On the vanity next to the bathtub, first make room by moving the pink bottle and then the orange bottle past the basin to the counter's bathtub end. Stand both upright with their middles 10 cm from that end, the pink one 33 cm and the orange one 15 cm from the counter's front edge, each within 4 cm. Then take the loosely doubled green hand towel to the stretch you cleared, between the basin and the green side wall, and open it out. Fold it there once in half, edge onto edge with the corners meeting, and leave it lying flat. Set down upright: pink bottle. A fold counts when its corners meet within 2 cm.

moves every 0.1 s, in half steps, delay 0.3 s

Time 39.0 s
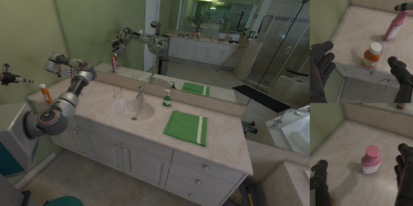C535 R311635536483556581598500521126t500425645i523574647m500574647r477574647e398593459 L256636491514556582599500483101t500561645i523441646m500441646r477441646e196597378

hold
hold
hold
hold
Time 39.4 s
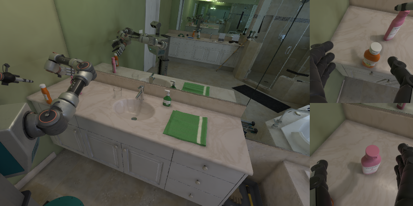C535 R311635536483556581598500521126t500425645i523574647m500574647r477574647e398593459 L256636491514556582599500483101t500561645i523441646m500441646r477441646e196597378

hold
hold
hold
hold
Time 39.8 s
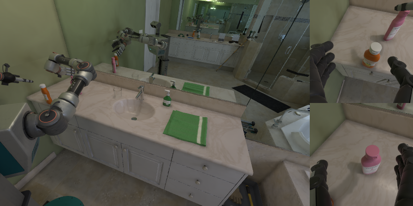C535 R311635536483556581598500521126t500425645i523574647m500574647r477574647e398593459 L256636491514556582599500483101t500561645i523441646m500441646r477441646e196597378

hold
hold
hold
hold
